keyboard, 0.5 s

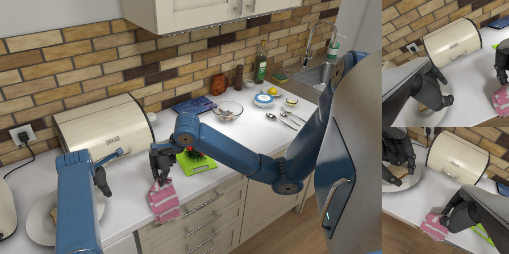R -130 762 736, -9 96 -27, -56 17 81, 0, tips 22 55 175, 24 76 176, 9 64 89, -14 61 80, -31 59 72. L -313 726 673, 19 97 13, 58 0 -82, 23, tips 22 -35 177, 22 -98 178, 9 -62 105, -14 -57 94, -30 -56 85. Camera 1765, -1 58 82, 100 2 0

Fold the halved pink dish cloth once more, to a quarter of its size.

R> a20 f12 w29 k3 l2 L> x1
